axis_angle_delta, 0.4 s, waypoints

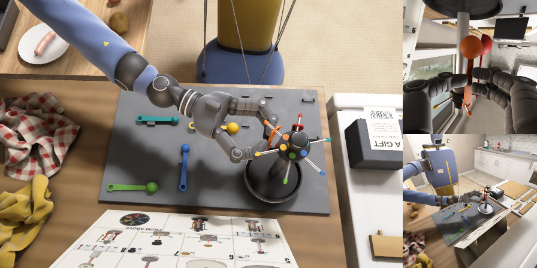R 812 122 1013, 28 96 -3, -96 28 -1, 5, tips 0 -15 158, 15 12 159, -15 12 160. Base. Camera 1040 47 1555, -37 -12 -92, -21 98 -5

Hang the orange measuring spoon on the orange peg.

position: -0.3 0.3 0.0; rotation: 0.02 0.01 -1.00 5.1; gripper: 0.0; thumb: 0.0 0.3 -0.1; index: 0.0 -0.5 -0.3; middle: 0.0 -0.2 -0.1
base: 0.0 0.0 0.0
